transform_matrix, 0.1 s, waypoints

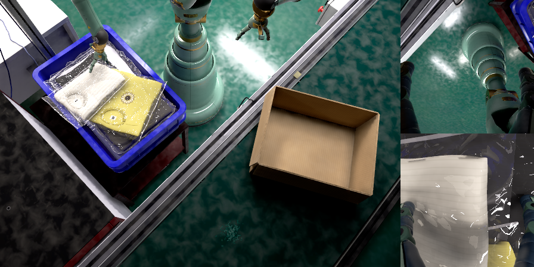R 214 -428 248, 28 -26 -93, -68 63 -38, 83, tips 0 -50 96, 0 49 97. L 376 196 689, 0 0 -100, 0 -100 0, 83, tips 0 50 96, 0 -49 97. Camera 974 -11 1486, -33 4 -94, 2 100 4
right matrix: -0.679 -0.679 0.279 0.214 -0.734 0.629 -0.255 -0.428 -0.002 -0.378 -0.926 0.248; gripper: 0.083; thumb: 0.000 -0.050 0.096; index: 0.000 0.049 0.097
left matrix: 1.000 0.000 -0.002 0.376 0.000 -1.000 0.001 0.196 -0.002 -0.001 -1.000 0.689; gripper: 0.083; thumb: 0.000 0.050 0.096; index: 0.000 -0.049 0.097

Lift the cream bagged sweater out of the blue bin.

right matrix: -0.679 -0.681 0.274 0.215 -0.734 0.631 -0.250 -0.428 -0.003 -0.371 -0.929 0.243; thumb: 0.000 -0.049 0.096
left matrix: 1.000 0.000 -0.001 0.376 0.000 -1.000 0.000 0.196 -0.001 0.000 -1.000 0.689
